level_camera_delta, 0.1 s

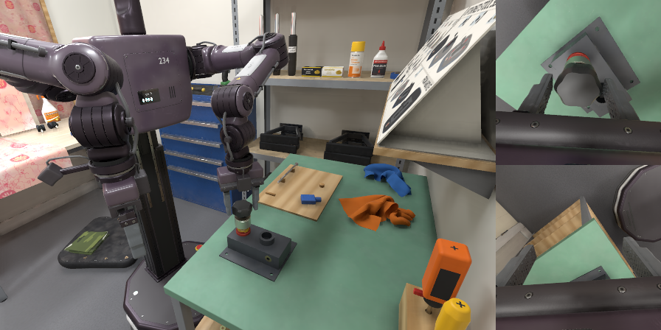R -229 314 378, 0 100 0, -50 0 87, 110. L -31 403 567, 0 100 0, 96 0 27, 63. Camera 534, -2 44 90, 100 4 0

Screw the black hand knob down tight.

R500500500500500500500 L500500501500500500460
